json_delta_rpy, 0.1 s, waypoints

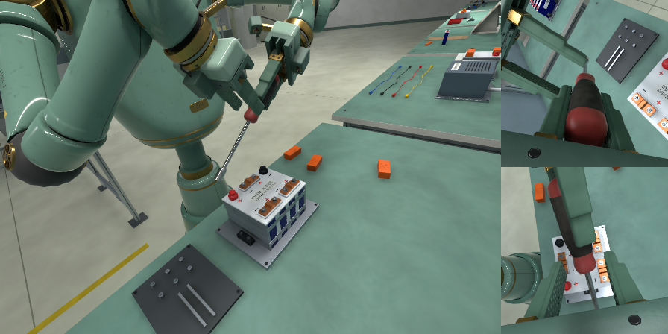R 399 -66 372, 0 57 -82, 100 -1 -1, 43. L 400 -21 368, 0 -82 -57, -33 54 -77, 29. Base. Camera 680 -335 504, -61 55 -57, 73 66 -15

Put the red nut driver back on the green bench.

{"right": {"position": {"x": -0.6, "y": 5.1, "z": -7.6}, "rotation": {"roll": 0.1, "pitch": -0.3, "yaw": 0.5}}, "left": {"position": {"x": -0.5, "y": -0.6, "z": 0.6}, "rotation": {"roll": 0.2, "pitch": -0.1, "yaw": 0.0}, "grip": 0.18}, "base": {"forward": 0.3, "left": 0.3, "turn_left": 0.0}}
